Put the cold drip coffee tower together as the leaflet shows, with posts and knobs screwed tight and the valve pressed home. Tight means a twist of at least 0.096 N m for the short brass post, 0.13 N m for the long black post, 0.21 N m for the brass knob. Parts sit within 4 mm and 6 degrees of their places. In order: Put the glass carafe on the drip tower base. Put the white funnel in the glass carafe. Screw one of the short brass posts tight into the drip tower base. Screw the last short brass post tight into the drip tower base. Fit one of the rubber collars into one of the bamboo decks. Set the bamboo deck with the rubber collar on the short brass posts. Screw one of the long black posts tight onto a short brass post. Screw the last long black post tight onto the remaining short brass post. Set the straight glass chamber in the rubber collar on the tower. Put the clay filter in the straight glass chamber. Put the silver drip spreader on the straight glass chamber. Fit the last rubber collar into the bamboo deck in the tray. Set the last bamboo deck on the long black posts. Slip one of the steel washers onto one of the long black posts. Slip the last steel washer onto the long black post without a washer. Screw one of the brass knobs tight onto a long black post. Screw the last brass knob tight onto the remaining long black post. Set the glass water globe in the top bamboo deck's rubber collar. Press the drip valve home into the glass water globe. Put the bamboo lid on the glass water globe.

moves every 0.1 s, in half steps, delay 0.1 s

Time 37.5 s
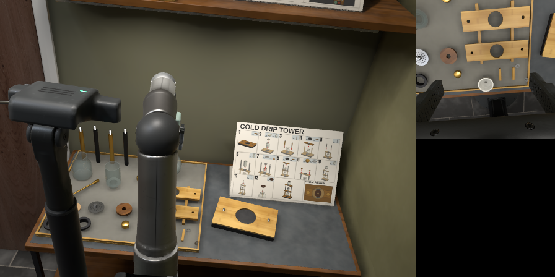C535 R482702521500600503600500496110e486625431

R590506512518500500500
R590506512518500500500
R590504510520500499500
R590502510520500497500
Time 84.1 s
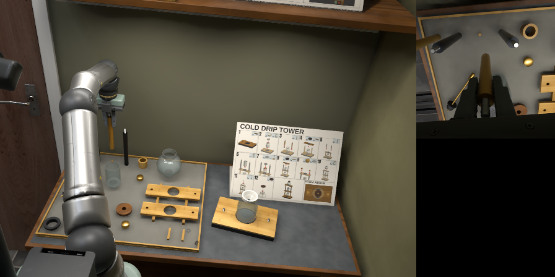C535 R427722575500600500600500496018e427643484

R562472459500478500500
R577488461498474501500e528460472
R579492461500472500500
R582496458499472498500
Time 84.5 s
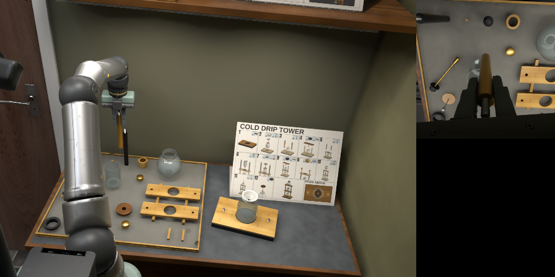C535 R439712564499600500600501510018e432631477

R584494457499472498500
R582496458500472500500
R581498460500472500500
R583496460500472500500
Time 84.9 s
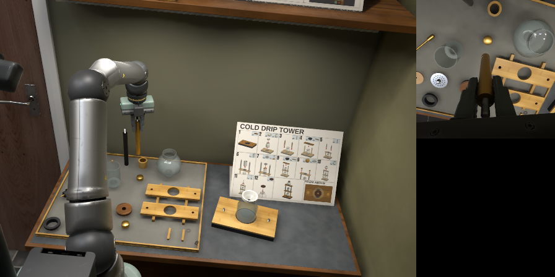C535 R457712555500600500595500531018e440623471

R582496458500472500500
R582494458499474498500
R583494460499474498500
R583496460500472500500
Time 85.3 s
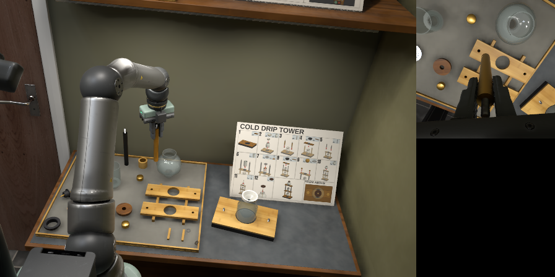C535 R476711546500600500586500551018e449617466

R583498460498472501500
R584498464500472500500
R585500468500474500500e535498491
R587500469500474500500
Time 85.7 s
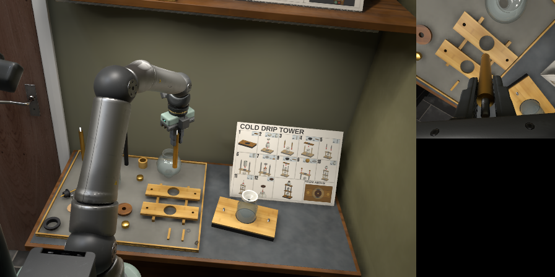C535 R492710538500600500575500566018e458615463

R587502471500474500500
R589502470500474500500
R588500473499474498500
R586500473499474498500
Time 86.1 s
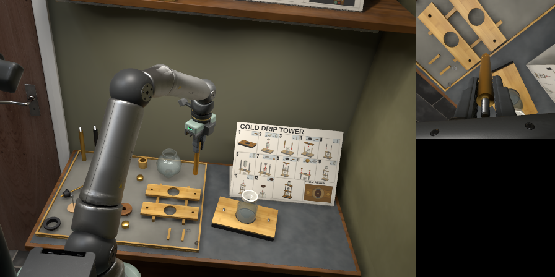C535 R513711531499600500558500581018e468616462

R586502473500474500500
R589502475502474499500
R589500475502474499500
R586500473500474500500
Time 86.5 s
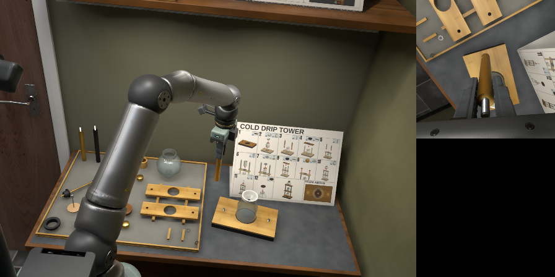C535 R533711525500600500540500591018e479619461

R587500471500472500500
R588500473500472500500e549526498
R587500471500474500500
R588502473501474498500
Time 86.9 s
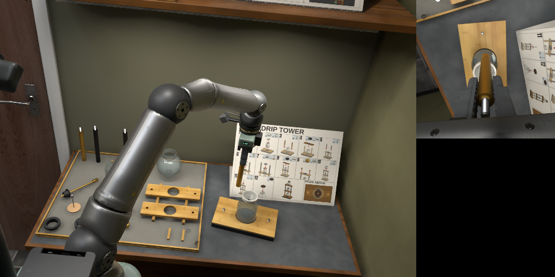C535 R550711519500600500523500597018e490624460

R588502473501474498500
R582510474500476500500
R573522479500478500500
R558544483500482500500
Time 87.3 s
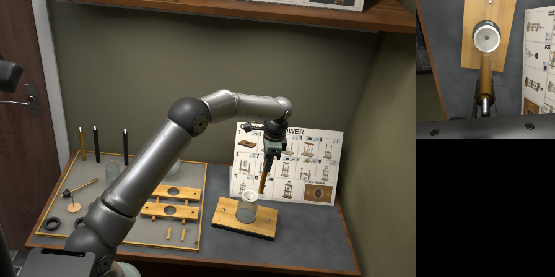C535 R571712513500600500501500600018e503632459

R541562489500486500500
R523572494
R510568497
R502564499
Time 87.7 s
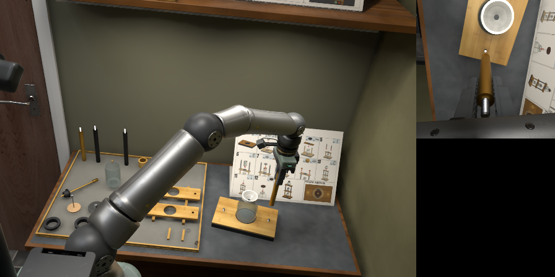C535 R581725510500600500490500600018e511641459

R500560500
R498536499e501512510
R498510499
hold
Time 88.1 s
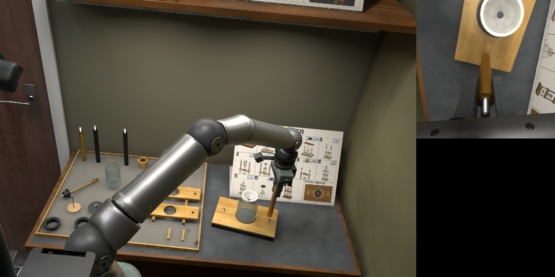C535 R581737510500600500491500600018e513646461

hold
R500514500
R500524500
R500518500
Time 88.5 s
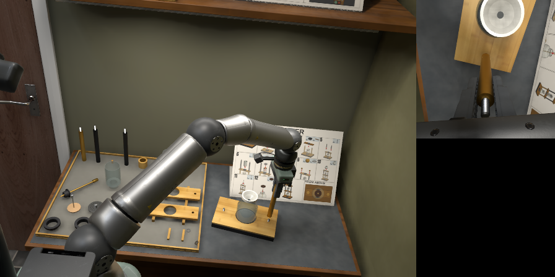C535 R581738510500600500490500600018e513646461

R500504500
hold
hold
R501500502
R502502501
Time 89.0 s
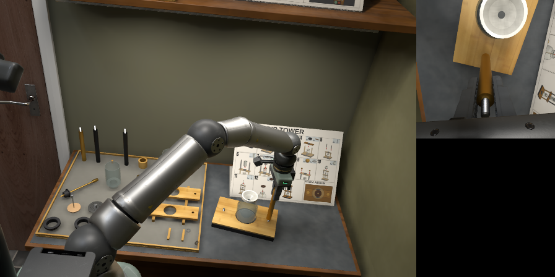C535 R581741510500600500490500600018e513647462

R502504501
R502504499
R500504500
R500504500
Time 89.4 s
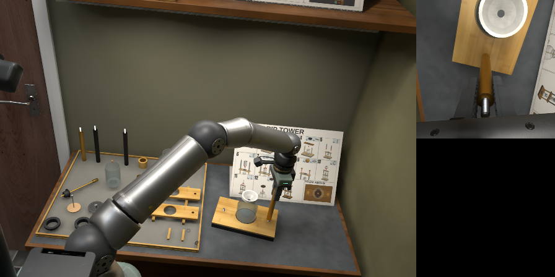C535 R581741510500600500490500600018e514648462

hold
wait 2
R500500500
R500502500
hold
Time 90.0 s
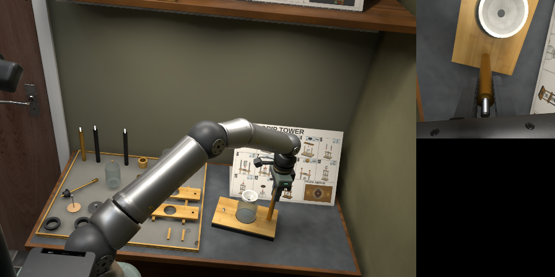C535 R582742510500600500490500600018e514648462

hold
hold
R500502500
hold
R500502500
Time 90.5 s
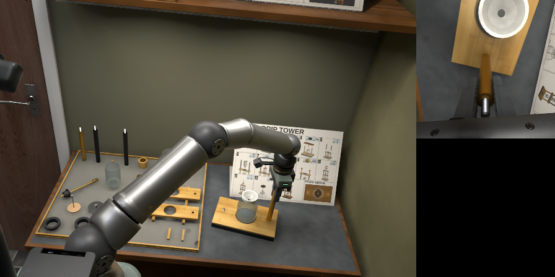C535 R582743510500600500490500600018e514649462

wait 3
R500500500
R500502500
hold
hold
R500502500
R500504500
hold
hold
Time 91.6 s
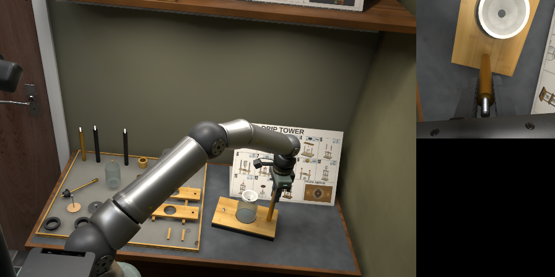C535 R581743510500600500490500600018e514649462

R500504500500514500500
R500506500500532500500
R500506500500552500500
R499506498500566500500
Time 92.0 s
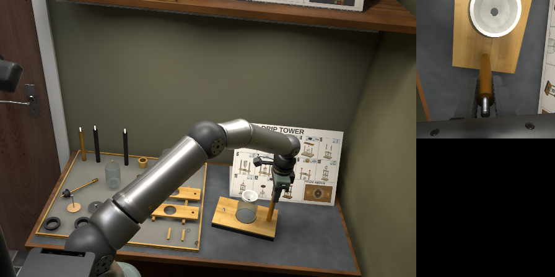C535 R581743510500600500507500600018e513649463

R499506498500572500500
R499506498500574500500
R499506498500574500500
R499506498500574500500e486508518
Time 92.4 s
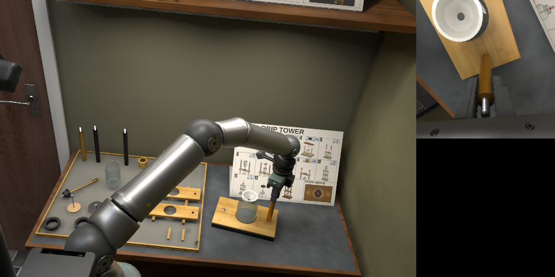C535 R581743510500600500557500582018e511649465

R499506498498574501500
R498506499498572501500
R498506499500560500500
R499506498500542500500
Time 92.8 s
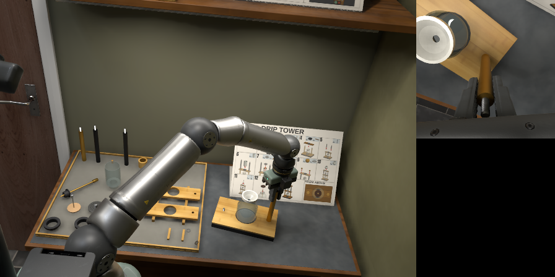C535 R581743510500600500591500541018e509650468

R499506498498522501500
R499506498498508501500
hold
hold
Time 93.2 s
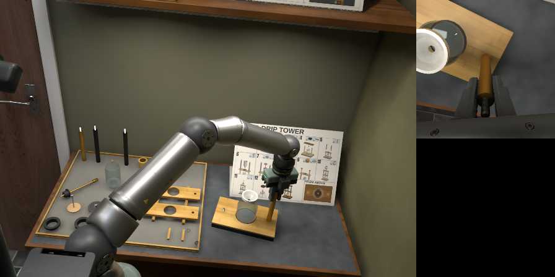C535 R581743510500600500596500528018e508651469

R499506498500516500500
R498506499500534500500
R498506499498552501500
R498506499498566501500
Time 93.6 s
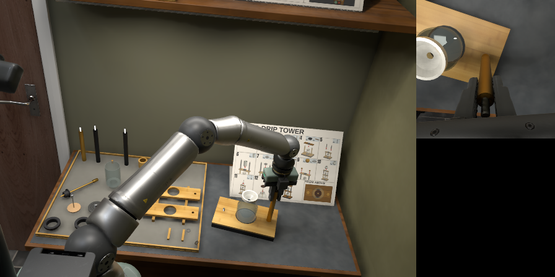C535 R581743510500600500599500515018e507651469

R498506499500574500500
R498506499500574500500
R498506499499574502500e488514518
R496506499499574502500
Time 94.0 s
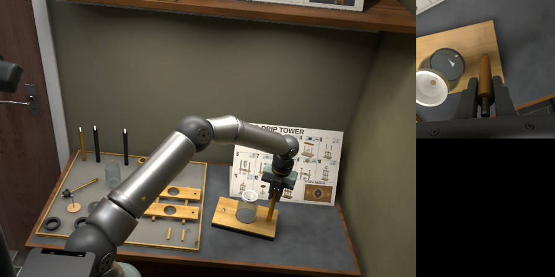C535 R581743510500600500590500457018e505652472

R496506499498574501500
R496506499501572502500
R496506499501558502500
R496506499498542501500
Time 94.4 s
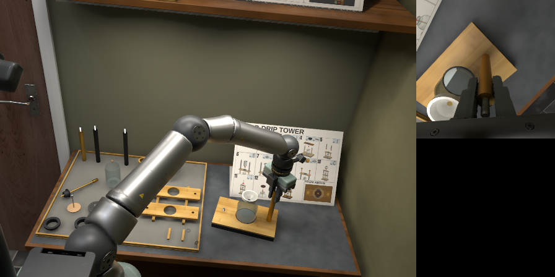C535 R581743510500600500556500417018e503654475

R498506499499524502500
hold
hold
R498506499500516500500
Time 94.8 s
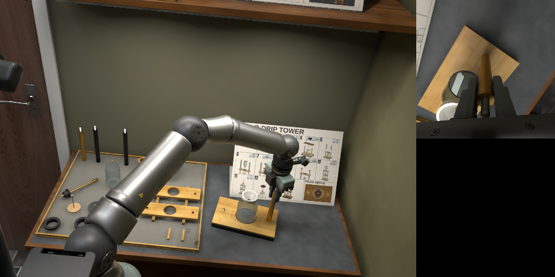C535 R581743510500600500544500410018e502655476

R496506499500534500500
R496506501500552500500
R496506501501566502500
R498506501501572502500e491518515
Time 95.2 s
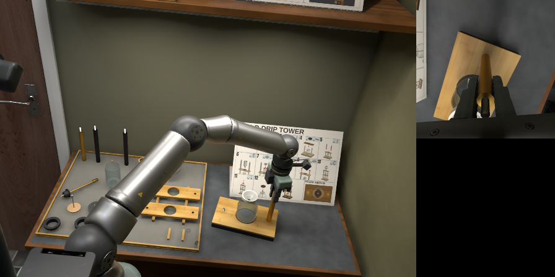C535 R581743510500600500515500401018e502655476

R498506501501574502500
R499506502500574500500
R499506502500574500500
R499506502501574502500
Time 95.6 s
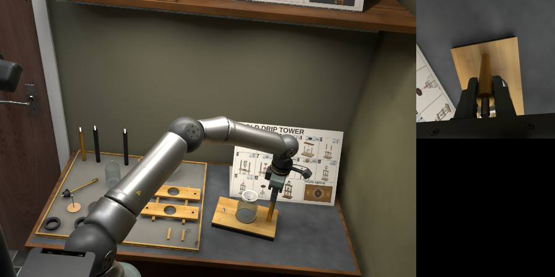C535 R581744510500600501461500408018e500658479

R499506502501572502500
R499506502500560500500
R499506502500542500500
R499506502500522500500
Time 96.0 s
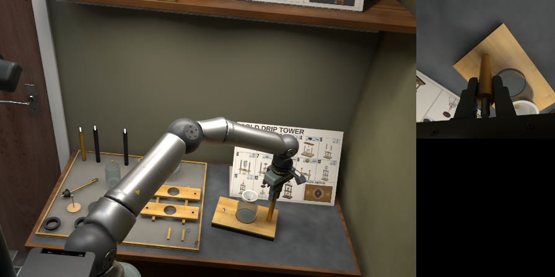C535 R581744510500600501423500437018e499660480

hold
hold
R498506501500516500500
R499506502500534500500
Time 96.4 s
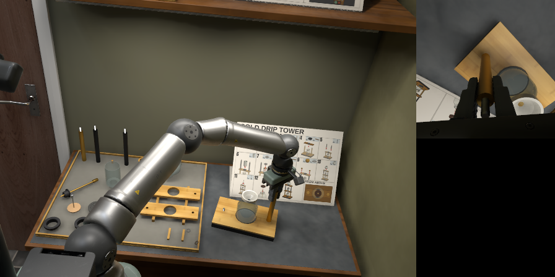C535 R581744510500600501418500442018e499660481

R499506502501552502500e496516509
R499506502501566502500
R501506502500574500500
R501506502500574500500
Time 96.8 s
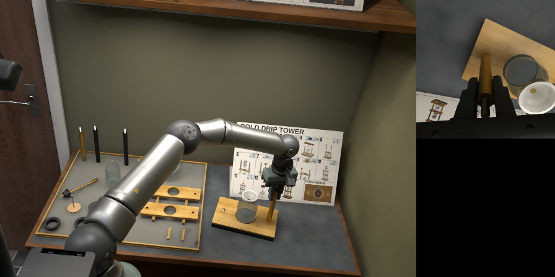C535 R581744511500600501403500474018e498662482

R501506502498574501500
R501506502498574501500
R500506500500574500500
R500506500500572500500e496518507
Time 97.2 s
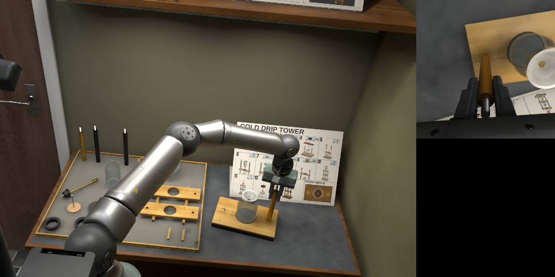C535 R581744510500600501407500536018e498665483

R500506500500558500500
R500506500500542500500
R501506502500524500500
hold
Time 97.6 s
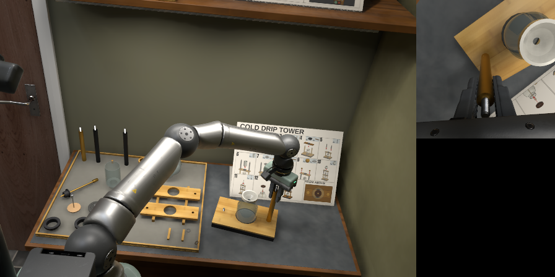C535 R581744510500600500427500569018e497667484

hold
R501506502500500500516
hold
hold
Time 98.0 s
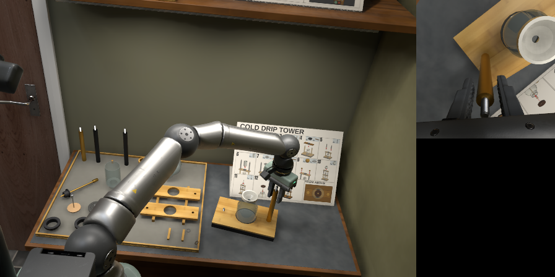C535 R581744511500600500428500570034e497667484

hold
R499500498500496500500
R498500501500478500500
R498500501500456500500
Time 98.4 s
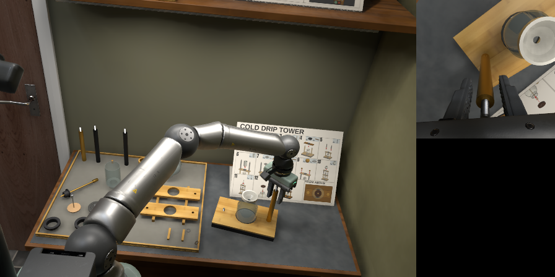C535 R581744510500600500426500567034e497667484

R499500498500430500500
R501500498500408500500e505490495
R499500498500400500500
R498500501500398500500
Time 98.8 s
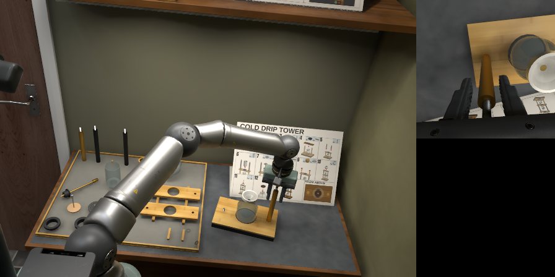C535 R581744510500600500401500515034e498665483

R499500498500398500500
R499500498500398500500e506488492
R499500498500400500500
R498500499500398500500
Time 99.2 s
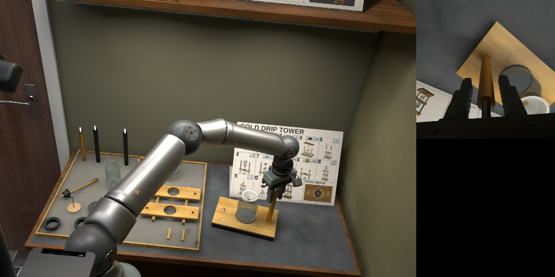C535 R581744510500600501419500442034e499662481

R499500498500398500500
R500500500500398500500
R500500500500398500500e508490492
R498498501500398500500
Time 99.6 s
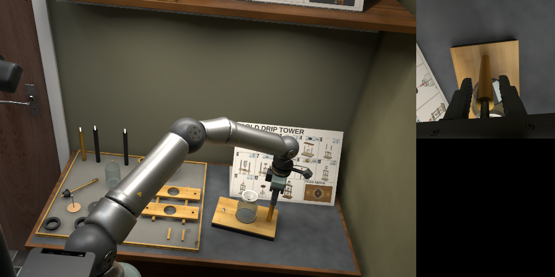C535 R581745510500600500483500401034e501658478

R498500501500398500500
R502500499500398500500
R502500499500398500500
R501500502500400500500
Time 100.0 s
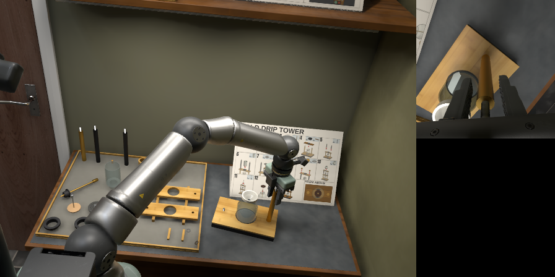C535 R581744510499600500558500418034e503655475

R498500501500400500500e508492490
R500500500500398500500
R500500500500398500500
R500500500500398500500
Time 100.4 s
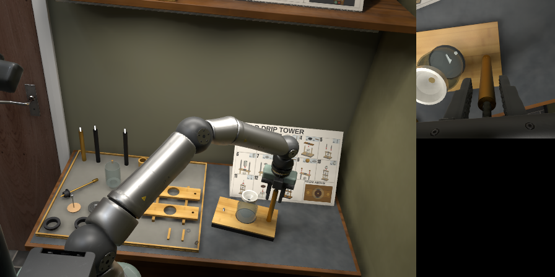C535 R581745510499600500596500473034e505653472

R500500500500398500500
R500500500500400500500
R500500500502400499500e511490485
R500500500502398499500
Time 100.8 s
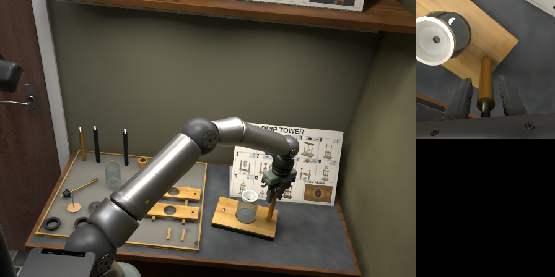C535 R581744510500600500583500556034e509651468

R500500500500398500500
R499500498500398500500
R500500500500398500500
R500500500500402500500
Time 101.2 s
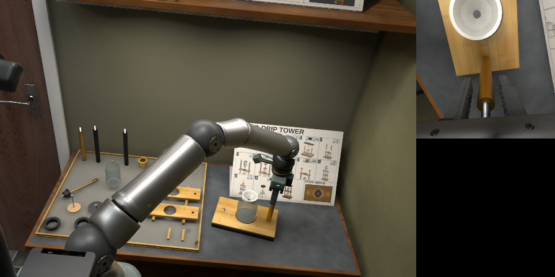C535 R581745510500600500519500598034e512649464

R500500500500420500500
R500500500502444499500e502496493
R500500500502470499500
R498500501500490500500
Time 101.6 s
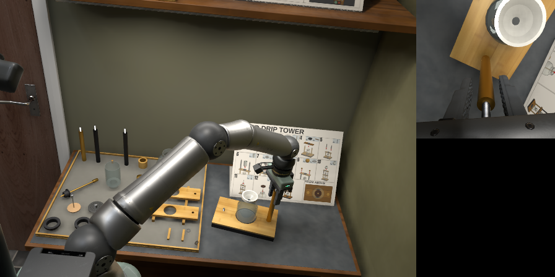C535 R581745510500600500466500594034e514649461

hold
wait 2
R500500500500500500495
hold
hold
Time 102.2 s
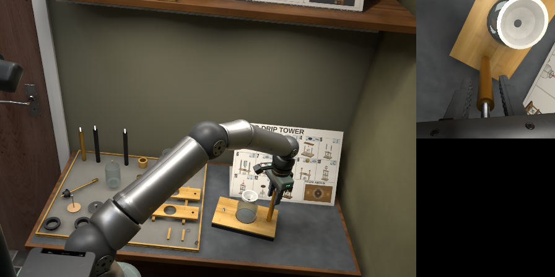C535 R581744510500600500464500593032e514648461

R500500500500502500495
hold
R500500500500500500495
hold
